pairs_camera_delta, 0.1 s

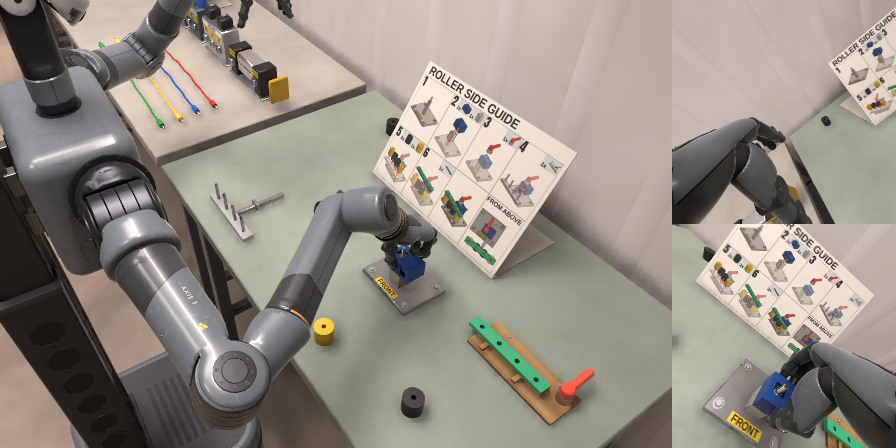R 134 64 1085, 0 72 70, 83 -39 40, 38, tips 17 20 123, 26 75 124, 6 75 124, -14 43 57. L -164 -478 1289, 0 72 70, -85 37 -38, 96, tips 17 13 122, 29 -106 123, 6 -107 125, -18 -107 121. Base. Camera 892, 0 -72 -70

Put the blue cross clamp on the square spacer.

R: position x=+0 y=-1 z=-1 rotation rx=+0.0 ry=+0.0 rz=-0.1 grip=-15 thumb thumb_x=+2 thumb_y=+19 thumb_z=-4 index index_x=-1 index_y=-10 index_z=-2 middle middle_x=+0 middle_y=-9 middle_z=-3 ring ring_x=+0 ring_y=+0 ring_z=+0 | L: position x=+0 y=+0 z=+0 | base forward=+0 left=+0 turn_left=+0.0
